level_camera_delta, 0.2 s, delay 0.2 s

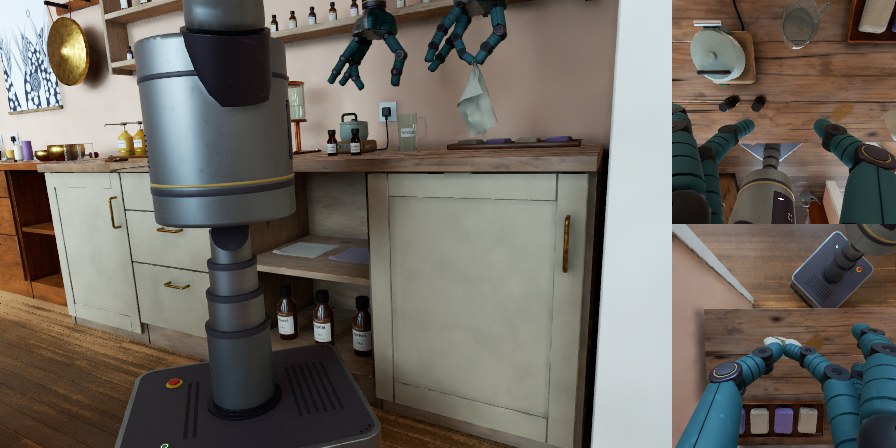R 417 -194 1429, -18 94 -30, -86 -1 51, 0, tips 0 -16 233, 37 124 232, 0 10 234, -37 139 227. L 153 -165 1696, 1 100 0, 86 -1 -51, 104, tips 0 68 232, 37 -160 210, 0 -65 234, -37 -164 207. Camera 992, -1 20 98, 100 5 0

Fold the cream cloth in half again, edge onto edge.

R500500500500500500501t500531484i500500500m500457476r500504498 L500500500500500500501t500500500i500495495m500500500r500500500
